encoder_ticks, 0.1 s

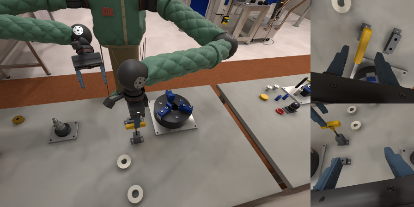R joints 94 47 -101 139 -147 75 87, 652 -72 230, 75 22 -62, 28 -96 0, 80. L joints 80 35 -78 99 -100 95 -16, 816 97 181, 6 -1 -100, -98 -20 -5, 49. Torso joints 681. Camera 1131 113 648, -64 12 -76, 11 99 6
3119,2580,897,3630,376,2897,3042,80,2959,2446,1159,3170,907,3125,1862,49,681

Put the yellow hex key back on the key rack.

3119,2580,897,3630,377,2897,3042,80,2957,2469,1173,3224,848,3091,1997,77,681
